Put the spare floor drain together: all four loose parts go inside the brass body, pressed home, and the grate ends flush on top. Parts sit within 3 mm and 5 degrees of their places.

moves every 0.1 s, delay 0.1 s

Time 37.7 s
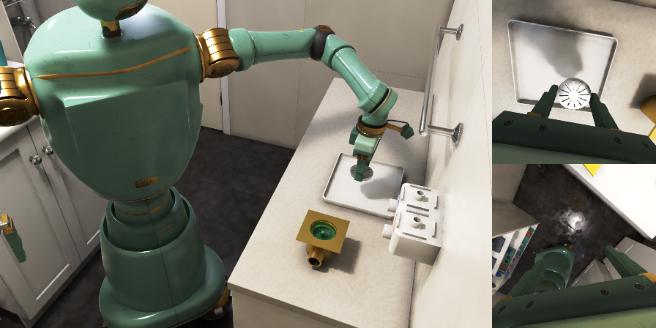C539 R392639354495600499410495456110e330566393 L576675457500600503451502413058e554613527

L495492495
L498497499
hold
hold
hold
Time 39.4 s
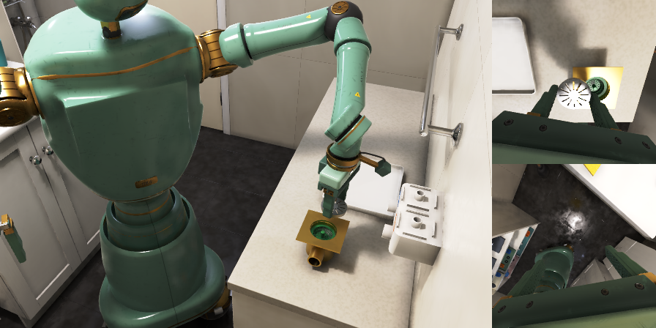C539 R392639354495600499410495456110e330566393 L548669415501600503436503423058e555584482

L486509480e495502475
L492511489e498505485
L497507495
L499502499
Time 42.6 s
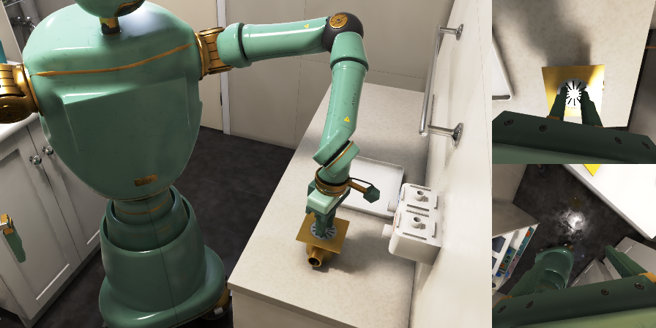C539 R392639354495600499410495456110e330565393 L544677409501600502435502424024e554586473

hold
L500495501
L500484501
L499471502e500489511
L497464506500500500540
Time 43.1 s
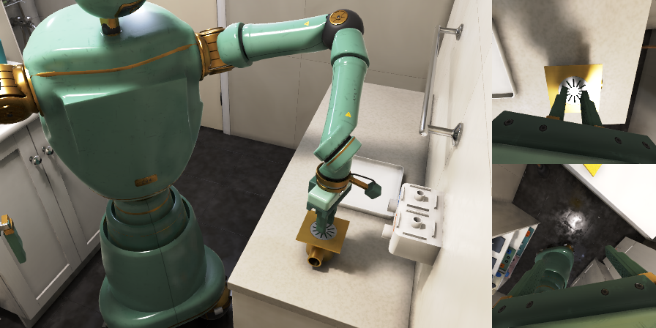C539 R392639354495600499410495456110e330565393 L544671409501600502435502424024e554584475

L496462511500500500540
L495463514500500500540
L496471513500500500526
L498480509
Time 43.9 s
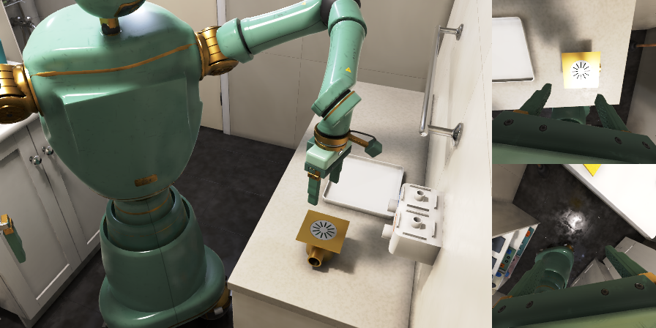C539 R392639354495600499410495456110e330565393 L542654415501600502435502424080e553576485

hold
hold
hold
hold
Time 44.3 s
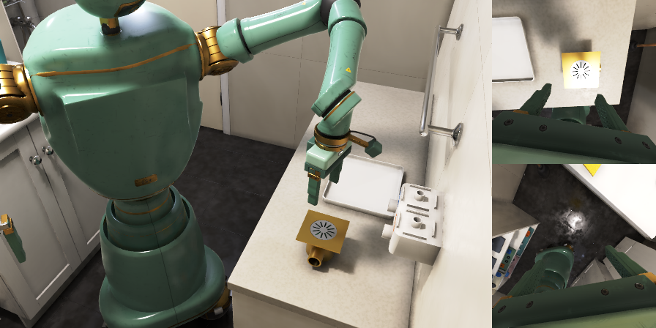C539 R392639354495600499410495456110e330565393 L542654415501600502435502424080e553576485

hold
hold
hold
hold
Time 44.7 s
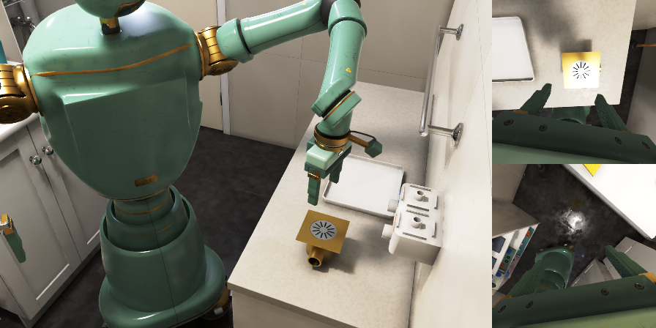C539 R392639354495600499410495456110e330565393 L542654415501600502435502424080e553576485

done
